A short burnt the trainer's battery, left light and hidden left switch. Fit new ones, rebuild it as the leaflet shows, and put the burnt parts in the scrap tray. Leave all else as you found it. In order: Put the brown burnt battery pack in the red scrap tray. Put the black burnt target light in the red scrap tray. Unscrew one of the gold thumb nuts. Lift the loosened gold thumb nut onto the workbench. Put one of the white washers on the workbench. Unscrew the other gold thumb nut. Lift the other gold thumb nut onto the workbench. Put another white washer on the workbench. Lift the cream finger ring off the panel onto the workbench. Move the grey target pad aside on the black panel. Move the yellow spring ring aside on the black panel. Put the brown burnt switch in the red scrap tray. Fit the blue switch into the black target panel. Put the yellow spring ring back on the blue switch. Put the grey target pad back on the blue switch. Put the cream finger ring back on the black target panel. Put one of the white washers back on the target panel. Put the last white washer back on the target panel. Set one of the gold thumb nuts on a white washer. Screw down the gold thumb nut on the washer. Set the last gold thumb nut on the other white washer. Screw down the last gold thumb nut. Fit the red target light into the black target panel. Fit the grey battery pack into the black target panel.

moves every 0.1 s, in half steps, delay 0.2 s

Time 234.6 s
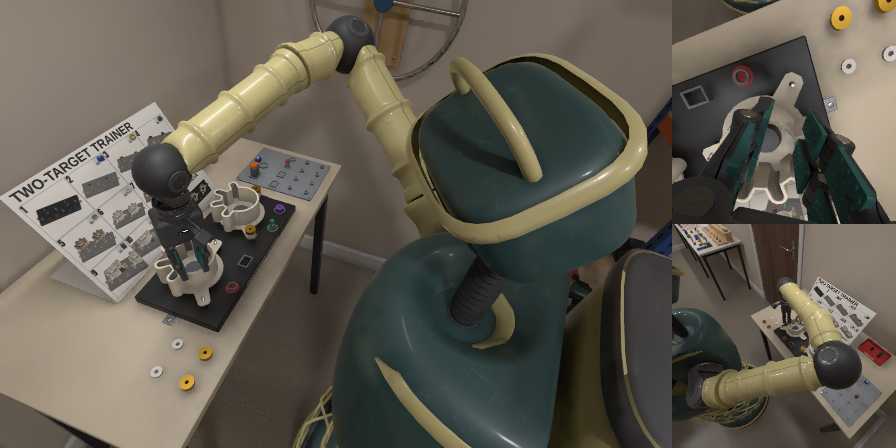C545 R441649370500600500420500440031e518569460

R508510560502490500500e537522533
R505518540
R502516523
R502510513
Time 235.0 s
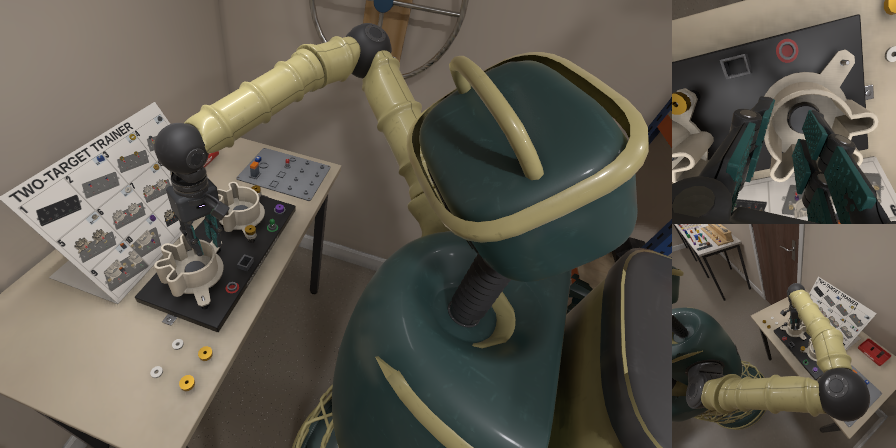C545 R442650383499600500425499434031e526573467

R501504506
hold
hold
hold
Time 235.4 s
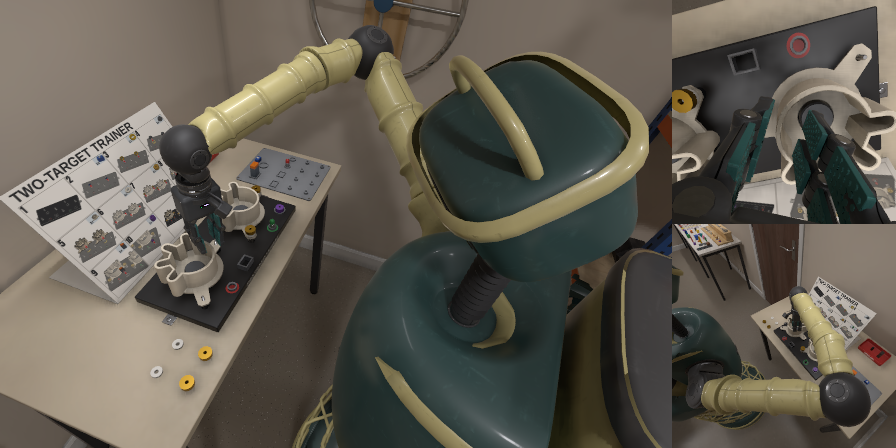C545 R443652386500600500425500434031e527575469

R500506500
R500514500500500500497
R500524500
R500532500
R500534498e491520504
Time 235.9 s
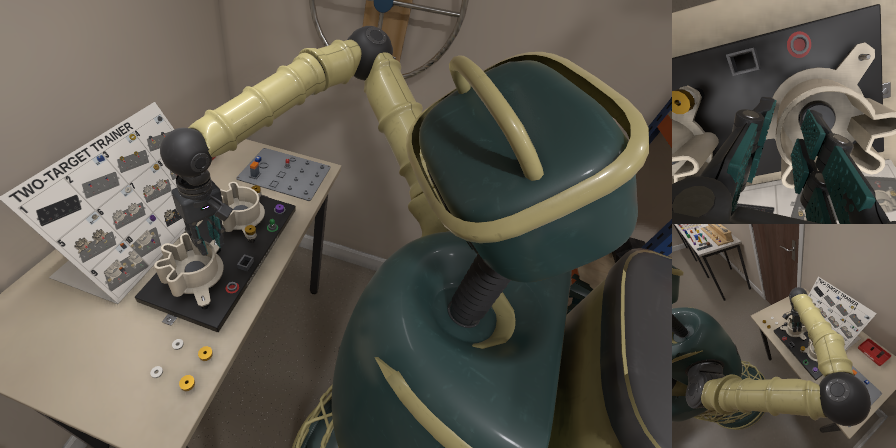C545 R443654386500600500425500434028e527575469

R500532498
R500524500
R500514500
hold
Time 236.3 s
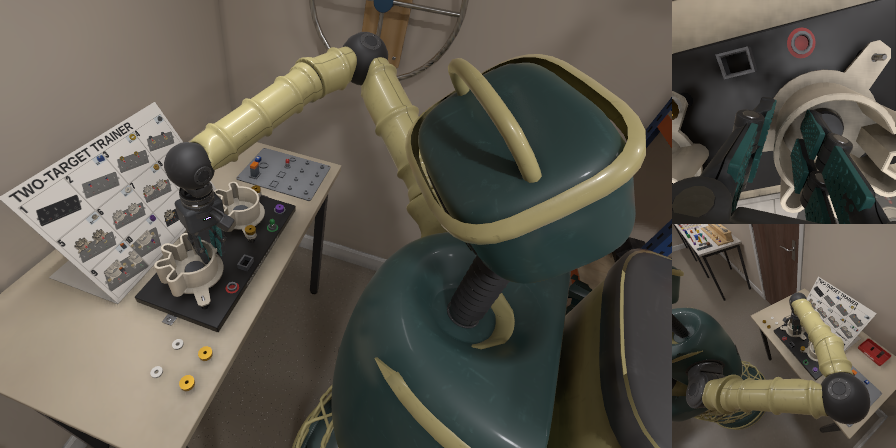C545 R443662386500600500425500434028e525579470

hold
hold
R500500498500500500473
hold
hold
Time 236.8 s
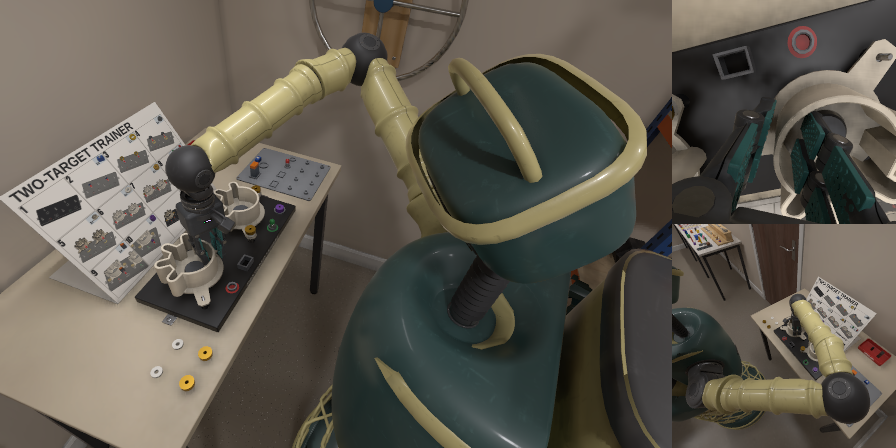C545 R443663386500600500425500434028e525579470

hold
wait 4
R498498500
R498496500
R500494500
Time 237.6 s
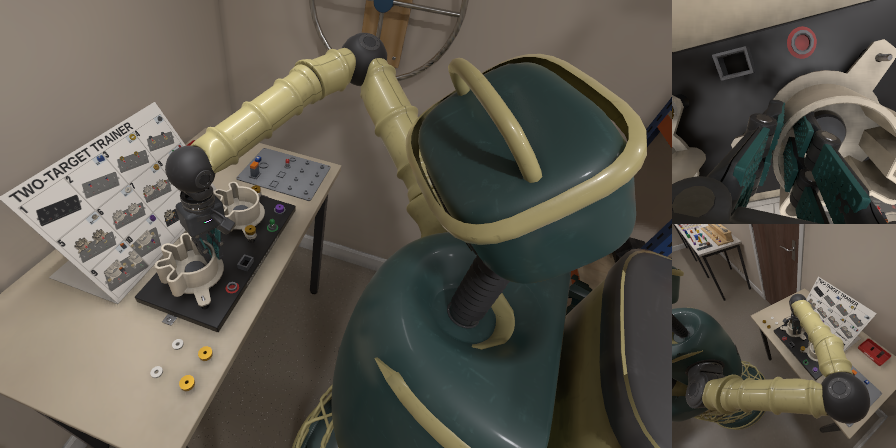C545 R443663386500600500425500434013e525579470

R500492500
R500490500
R500492500
R500494500
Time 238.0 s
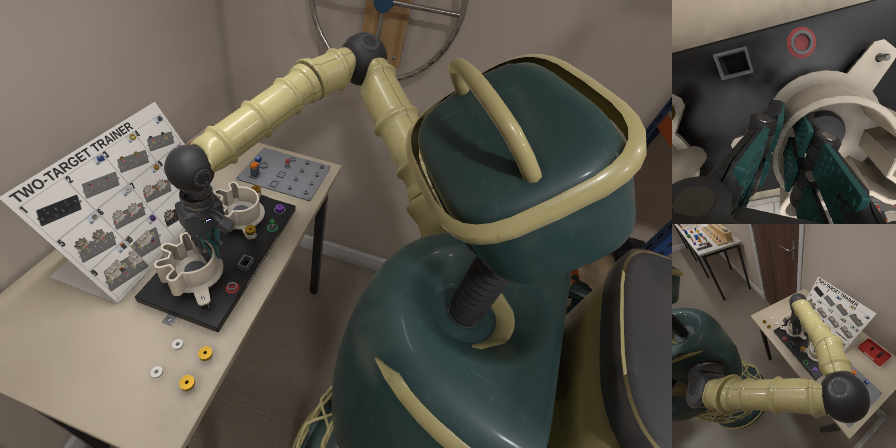C545 R443662386500600500425500434013e525579469

hold
R500496500
hold
hold
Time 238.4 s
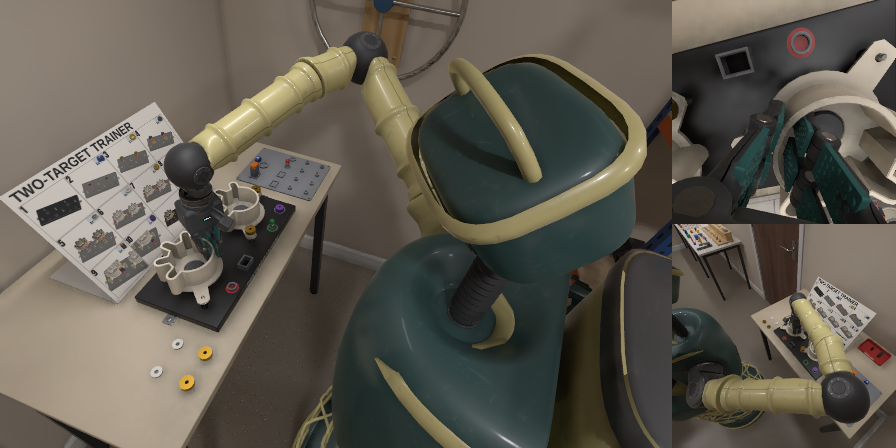C545 R443661386500600500425500434013e525578469

hold
R500496500
R500492500
R500486500
R500482500
R500476500
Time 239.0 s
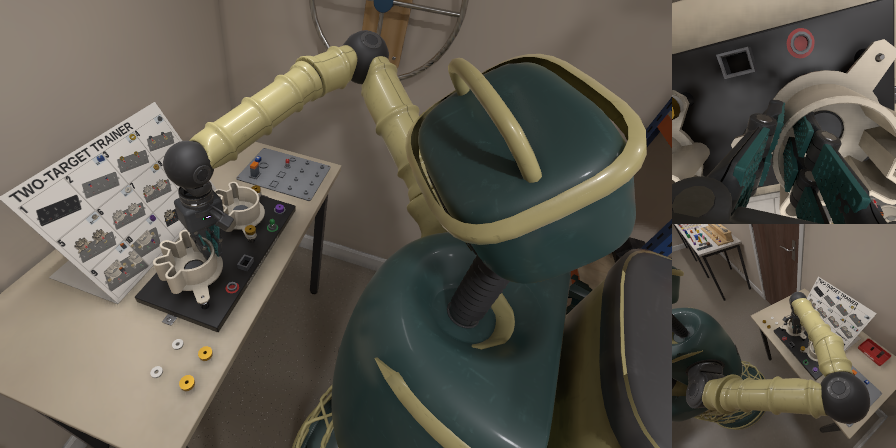C545 R443660386500600500425500434012e525578469

R499472496e502494498
R493470482
R486474465
R477482447
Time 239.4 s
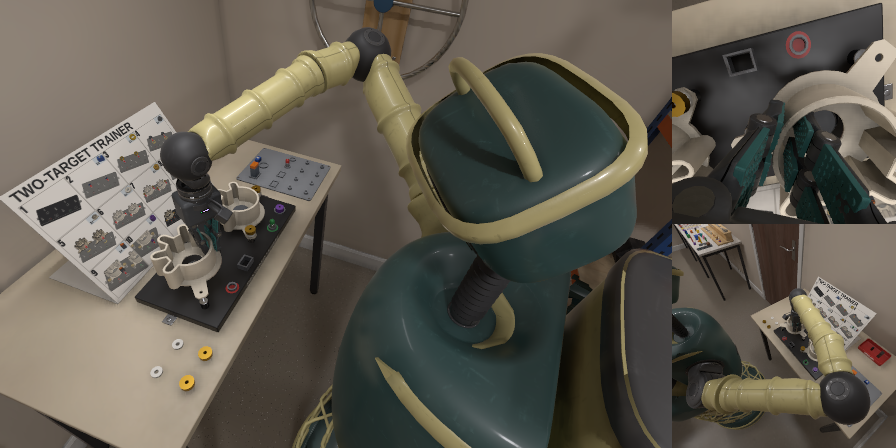C545 R442655385500600500425500434012e526576469

R470492438e446488462
R467498435e442494461
R467500435e443494457
R467498433
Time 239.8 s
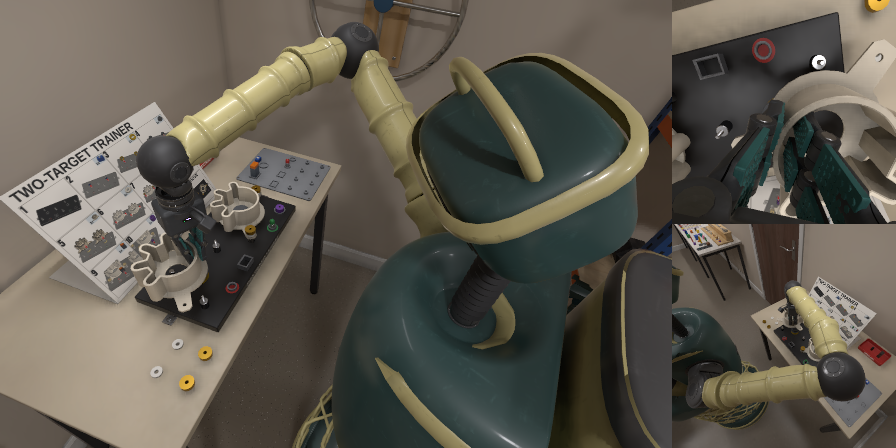C545 R437652373500600501425501434012e518572462

R468498431
R465500433e446496452
R465500435e447502454
R462504442
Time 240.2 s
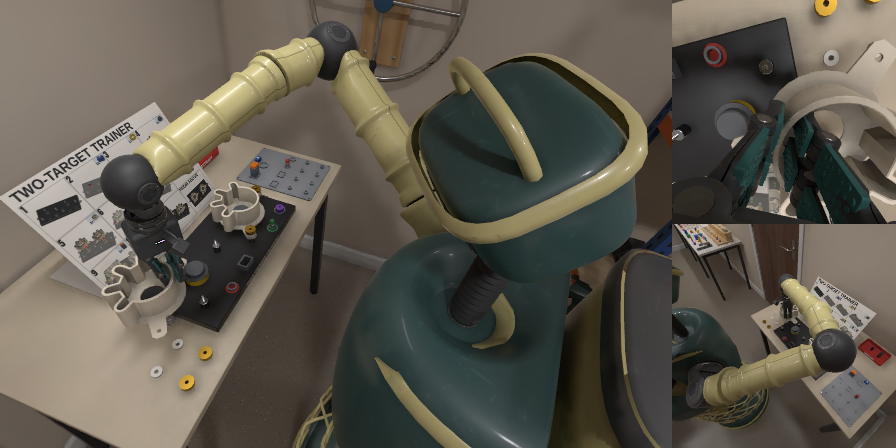C545 R429652358500600501425501434012e505570451

R458508450
R452512461
R449516468e457518466
R446518470e457524466
